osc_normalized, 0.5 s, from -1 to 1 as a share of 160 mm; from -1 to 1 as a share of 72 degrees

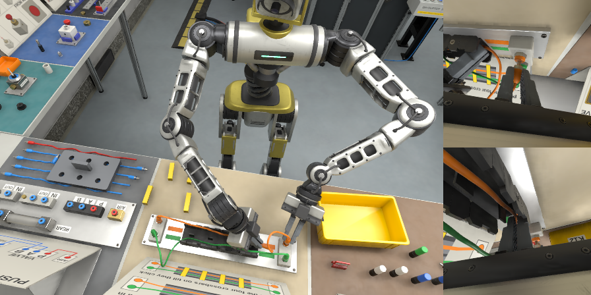R 578 -10 32, 16 55 -82, -96 28 0, 3. L 567 77 72, 70 -32 -64, 41 91 0, 12. Base. Camera 832 -121 877, -58 -2 -81, -7 100 2

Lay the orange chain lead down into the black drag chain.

[0.000, 0.000, 0.000, 0.000, 0.000, 0.000, 1.00, -0.006, 0.019, -0.117, 0.005, 0.019, 0.006, 1.00, 0.000, 0.000, 0.000]
